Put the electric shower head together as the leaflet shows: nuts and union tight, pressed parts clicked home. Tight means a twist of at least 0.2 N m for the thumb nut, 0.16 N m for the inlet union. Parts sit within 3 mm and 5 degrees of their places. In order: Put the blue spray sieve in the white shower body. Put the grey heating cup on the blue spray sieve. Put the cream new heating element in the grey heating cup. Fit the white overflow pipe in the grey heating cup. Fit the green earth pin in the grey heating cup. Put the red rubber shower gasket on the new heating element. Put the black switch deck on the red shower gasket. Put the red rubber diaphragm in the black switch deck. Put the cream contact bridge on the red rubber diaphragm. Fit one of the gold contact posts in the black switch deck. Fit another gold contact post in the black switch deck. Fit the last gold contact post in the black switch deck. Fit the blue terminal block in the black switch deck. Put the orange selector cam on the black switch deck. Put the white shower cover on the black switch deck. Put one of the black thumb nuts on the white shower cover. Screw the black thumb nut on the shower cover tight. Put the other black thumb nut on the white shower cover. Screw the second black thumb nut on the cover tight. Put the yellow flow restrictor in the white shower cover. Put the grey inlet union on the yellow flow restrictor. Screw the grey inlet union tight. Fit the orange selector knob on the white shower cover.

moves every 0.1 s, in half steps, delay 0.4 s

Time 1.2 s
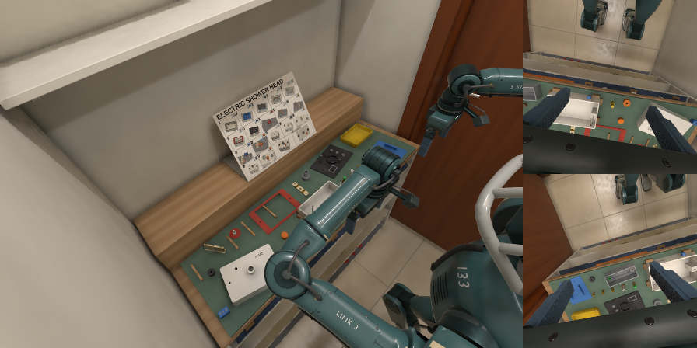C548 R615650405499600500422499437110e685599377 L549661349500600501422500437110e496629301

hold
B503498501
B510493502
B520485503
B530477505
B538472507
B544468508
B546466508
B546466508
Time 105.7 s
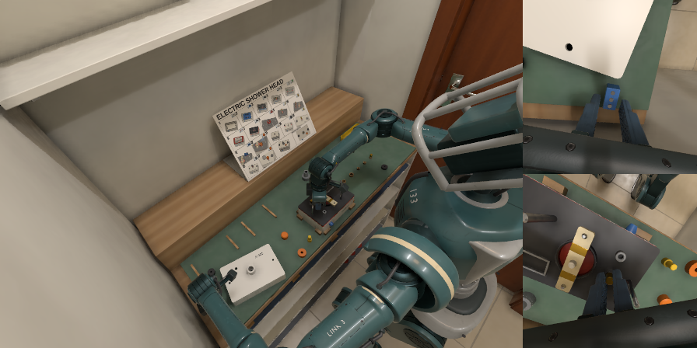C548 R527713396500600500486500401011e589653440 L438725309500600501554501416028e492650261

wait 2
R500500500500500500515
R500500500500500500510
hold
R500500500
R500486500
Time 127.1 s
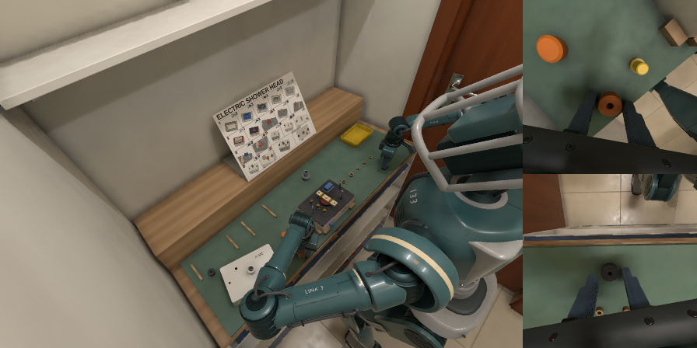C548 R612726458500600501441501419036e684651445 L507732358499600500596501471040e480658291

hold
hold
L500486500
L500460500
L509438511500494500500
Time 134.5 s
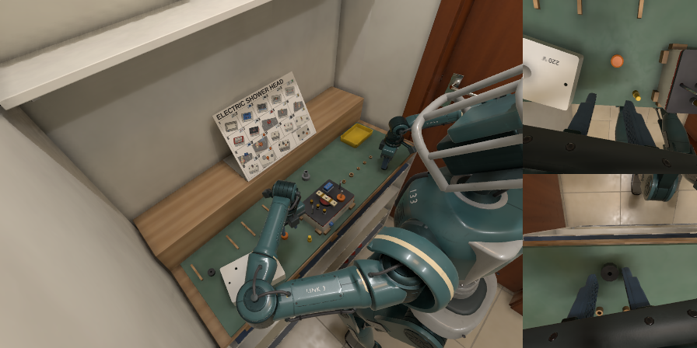C548 R612726458500600501441501419036e684651445 L495702364500600500585500552039e479650293

L413524433500508500500
L436530453500506500500
L467532476
L488526491
hold
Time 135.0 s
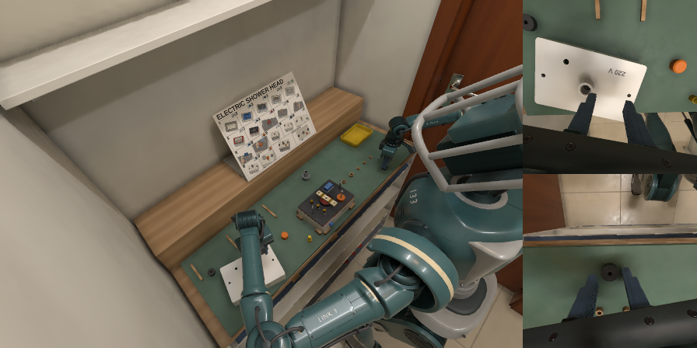C548 R612726458500600501441501419036e684651445 L468707344500600501589500545039e485650272

hold
hold
L500512500
L500526500
L500536500
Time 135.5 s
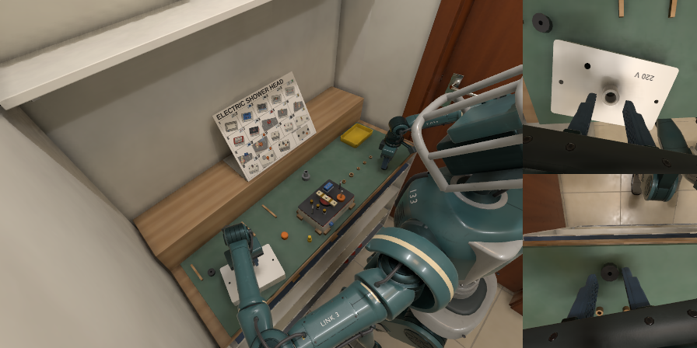C548 R612726458500600501441501419036e684651445 L462712339500600501590500543039e487650269

L500536500
L500528500
L500518500
hold
hold
L500500500
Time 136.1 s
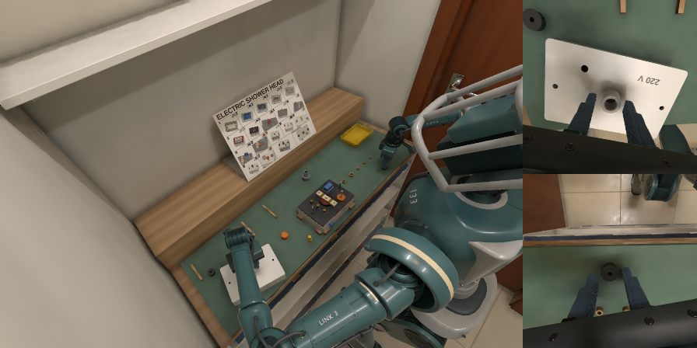C548 R612726458500600501441501419036e684651445 L462719339500600500590500543039e486652269

hold
L500500500498500500460
hold
hold
hold
L500496500
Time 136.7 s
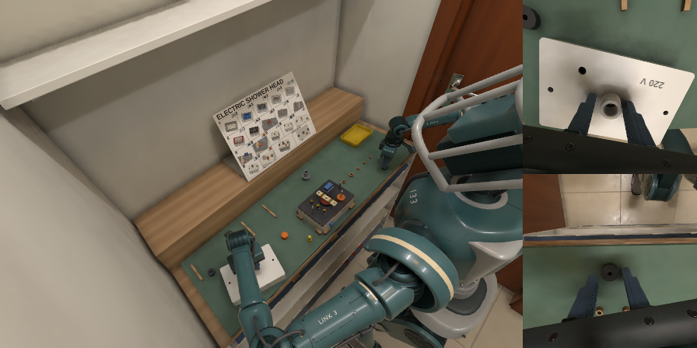C548 R612726458500600501441501419036e684651445 L462721339500600500590500543039e486652270

L500470500
L502438502
L506412506502506500500
L513402513500516500500
L533410530500536500500
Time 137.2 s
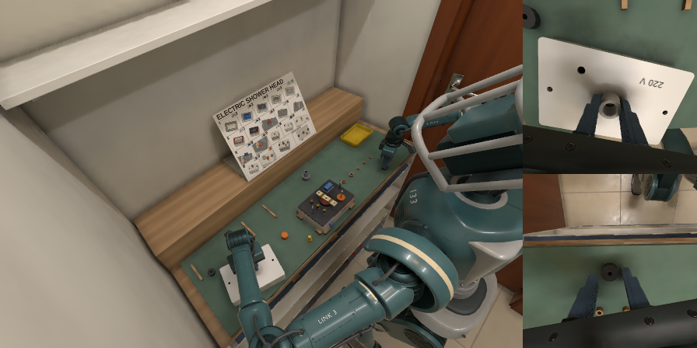C548 R612726458500600501441501419036e684651445 L462721339500600499590500543027e486652270

L555428551500560500500e482484531
L577450568500584500500e475488551
L592464581500598500500e472490569
L600472587500606500500e474494585
L602470589500610498500e475488597
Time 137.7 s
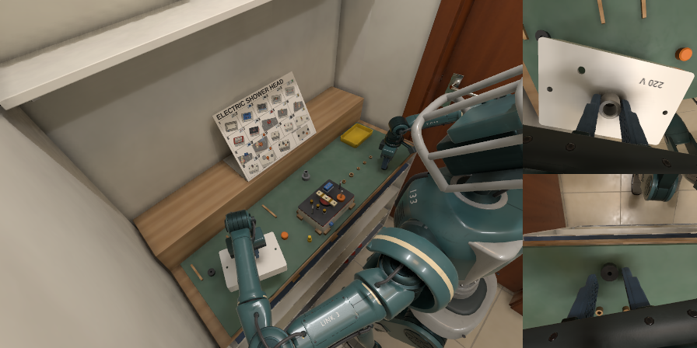C548 R612726458500600501441501419036e684651445 L467699344500600500596500526027e486649270

L600472587500608498500
L602472587500608498500
L600472589500608500500
L600472589500608500500
L600472587502608498500e518480621
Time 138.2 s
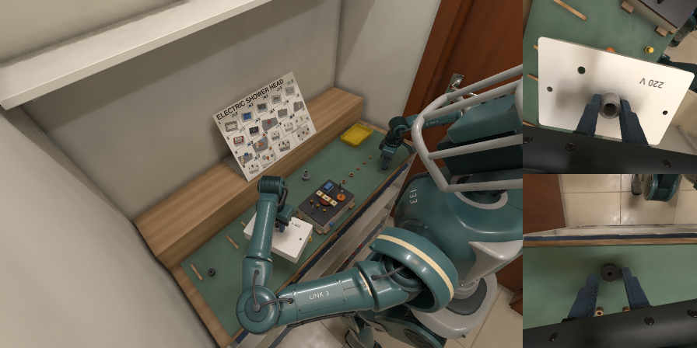C548 R612726458500600501441501419036e684651445 L491690365500600500579500439027e479646289

L600472587502608498500
L598474585502606500500
L592484581500600500500
L575504566500582500500
L556530549502562498500
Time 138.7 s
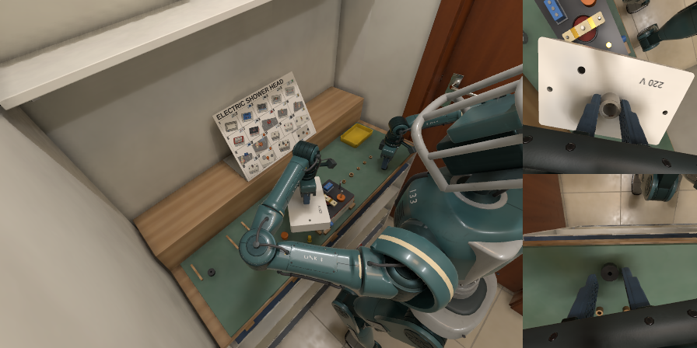C548 R612726458501600501441501419036e684651445 L517683388500600500493500400027e480643321

L531562528502536498500
L511580513500516500500
L502576504
L500558500
R500500500 L500530500
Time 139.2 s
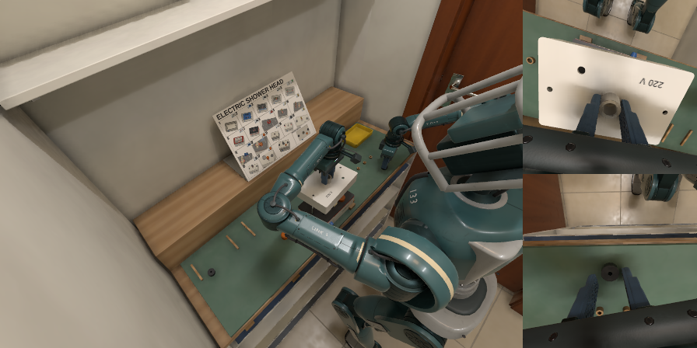C548 R612726458500600501441501419036e684651445 L537685405500600500427500431027e490642346

L498510498
hold
hold
L500500500
L500502500502500500500
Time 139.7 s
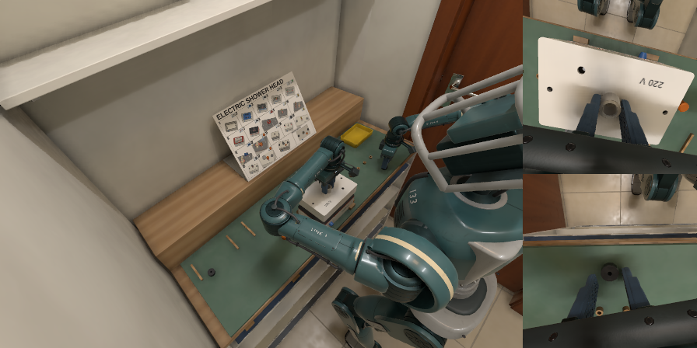C548 R612726458500600501441501419036e684651445 L537699406500600500425500434027e491651348

L500506500
L500508500
L500512500
L500516500
L500514498
L500508498
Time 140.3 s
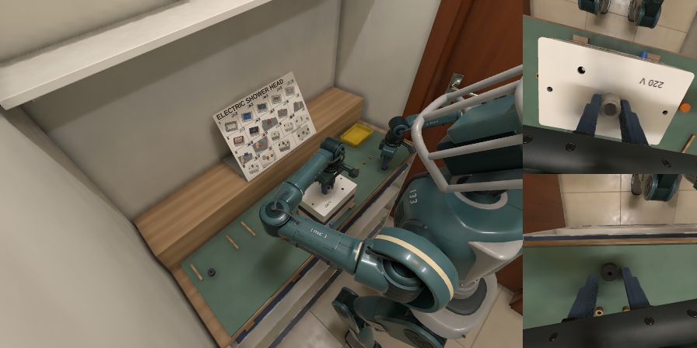C548 R612726458500600501441501419036e684651445 L537700406500600501425500434027e491651347

L500504500
hold
hold
hold
R500514500500498500500 L500500500
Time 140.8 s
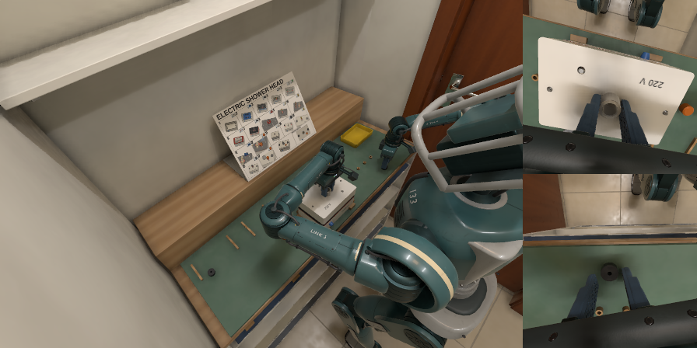C548 R612726458500600501441501419036e684651445 L537704406500600501425500434027e491653347

R500528500 L500504500
R500530500 L500508500
R500520500 L500510500
R500510500 L500506500
L500502500
hold
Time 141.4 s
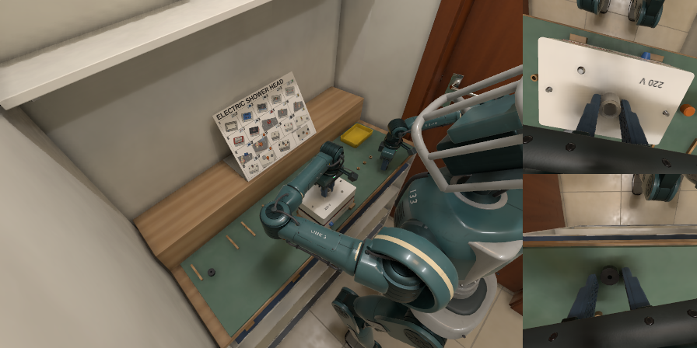C548 R612730458501600501442501419036e684652446 L537705406500600501425500434027e491653347

hold
R500500500500500500465 L500502500500500500515
L500502500500500500508
hold
hold
hold
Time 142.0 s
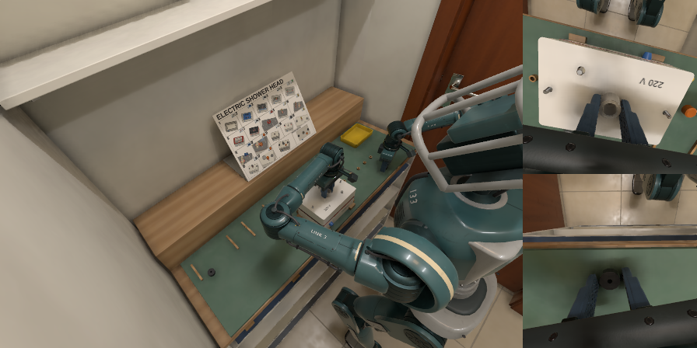C548 R612732458500600501442501419036e683653446 L537706406500600501425500434027e491654347

hold
R498486498 L500484498
R494464496500498500500 L500456498500498500500
R473448483500492500500 L488442493500484500500
R440444463500480500500 L469446484500462500500
R413448447500472498500e428494542 L445470471500436500500
R403450439500470498500e407488547 L426496460500412500500
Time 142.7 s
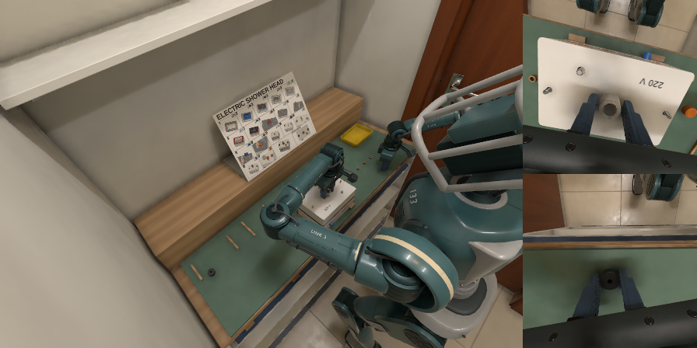C548 R612731458500600501442501419027e683653446 L537705406500600501425500434035e491654347

R401452439500468500500e398490541 L416516454500396500500
R403452437500468500500e392492534 L410524451498390500500
R401452437498468500500e386486528 L410522451498390500500
R401452439500470500500e383482520 L410526449498390500500
R399450441500470502500e381478508 L412520451500390502500
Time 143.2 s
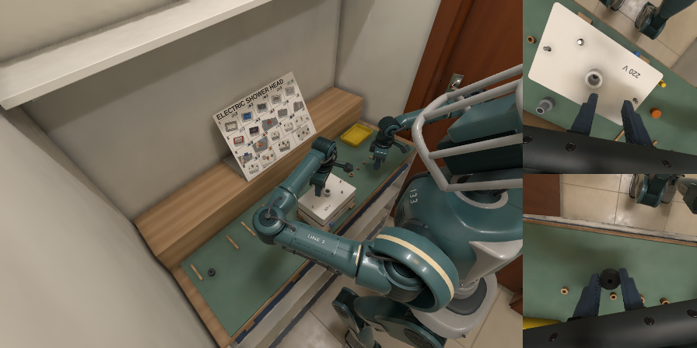C548 R596717448501600502457502410027e670651453 L527695400499600501459501409035e486649339

R401450441500468502500 L412520451500388502500
R407460445500470500500 L412522451500390500500
R418470450500474500500 L410522451500390500500
R442490463498482502500 L412522451500390502500
R471510482 L412520453500390502500e501498442
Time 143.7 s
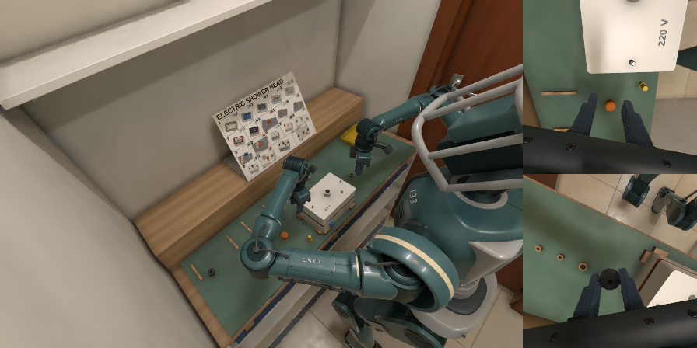C548 R570704431500600501484501401027e640647459 L504701388499600500554500416035e479652318

R492520496500498502500 L414522454500392500500
L410520451500390500500
L412522449498390500500
L410522451498390502500
R500500502 L412522453500390502500
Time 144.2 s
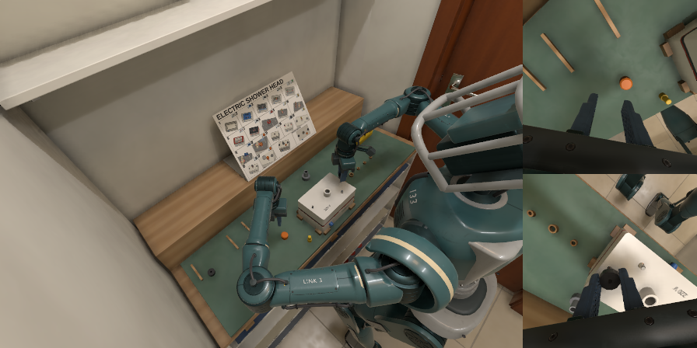C548 R552699420500600500503500400027e620645456 L481707375500600500600500499035e478653301

L410522453500390502500
L410522451500390502500
L410522451500390502500
L412520451500390502500e500500500
L412520451498390502500e497498512
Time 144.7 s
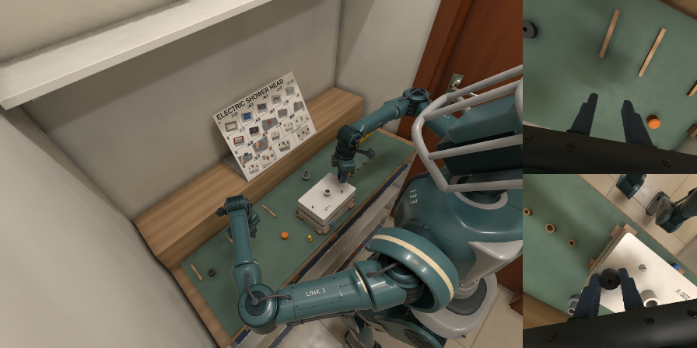C548 R552701420499600501504501400027e619646456 L458712363501600500555500583035e479655291

L416522456498396502500
L424528458500406502500
L444532469500430502500
L471534484500462502500
L492528498
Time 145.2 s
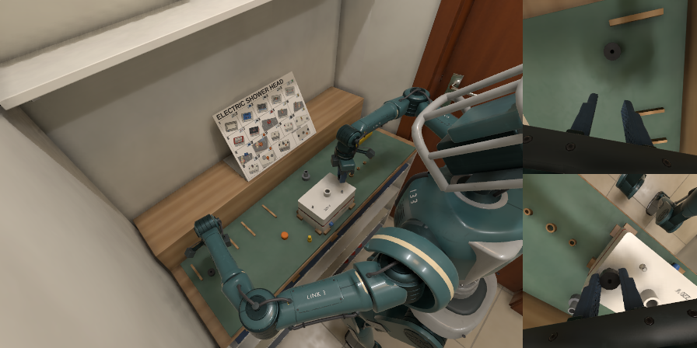C548 R552701420499600501504501400027e619645456 L435718350501600500460500592035e480656290

L498514500500498500500
hold
hold
hold
R500502500
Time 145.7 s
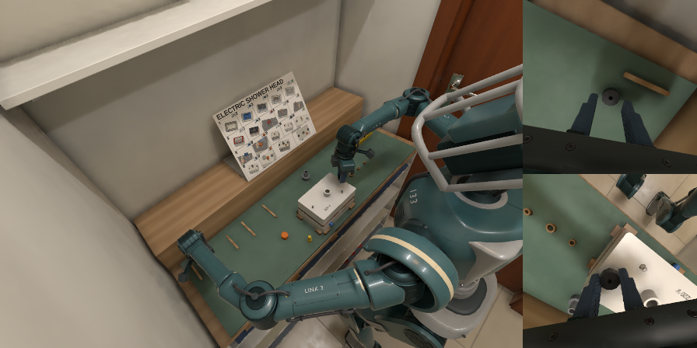C548 R552701420499600501503501400027e619645456 L423726343500600500420500560035e479659295

R500506500
R500514500
R500520500
R500520500
R500514500
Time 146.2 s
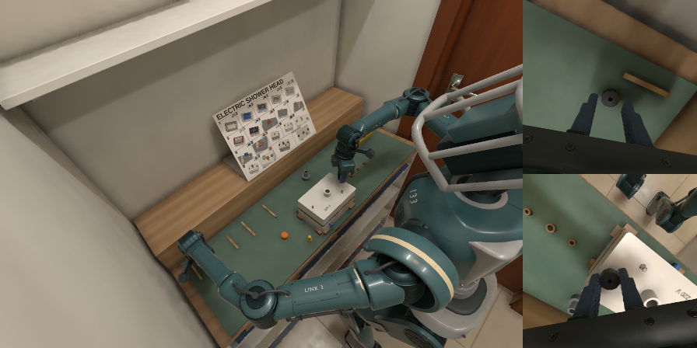C548 R552701420499600501503501400027e619646456 L423726343500600500420500559035e479659295

hold
hold
R500504502500546500500
R500504502500594500500
R500504502500616500500e500498502
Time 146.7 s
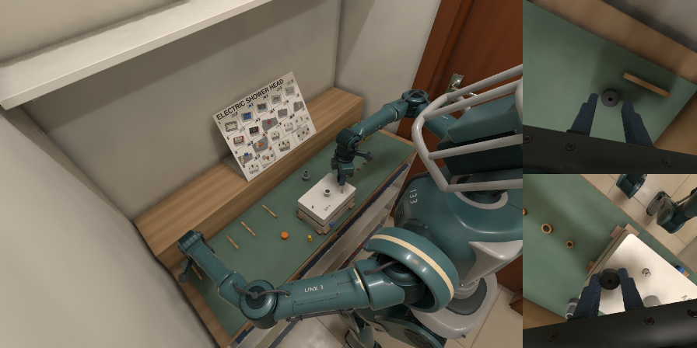C548 R552705420499600500503500400027e619648456 L423726343500600500420500560035e479659295

R500504502500618500500
R500504502500618500500
R500504502500620500500
R500504502500620500500
R500504502500618500500
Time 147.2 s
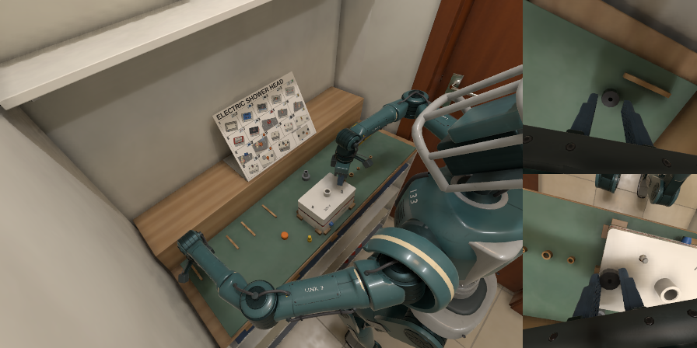C548 R552705420499600501453500412027e619648456 L423726343500600500420500559035e479659295

R500504502500618500500e500496502
R502504502500620500500
R502504500500620500500
R502504500500618500500
R500504500500618500500
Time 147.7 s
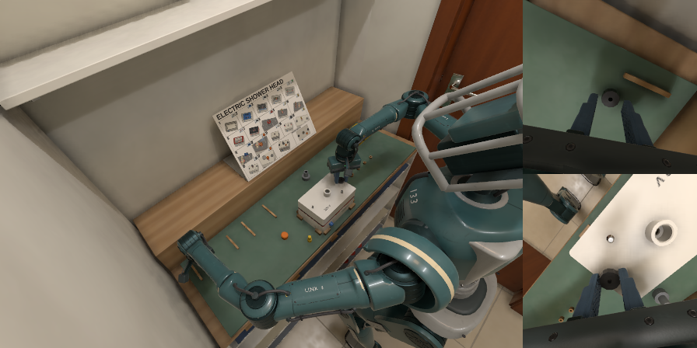C548 R552705420499600501400499496027e619648456 L423726343500600500420500560035e479659295

R500504500500620500500
R500504500500620500500
R500504500500618500500
R500504500500618500500e498496500
R500504500500618500500
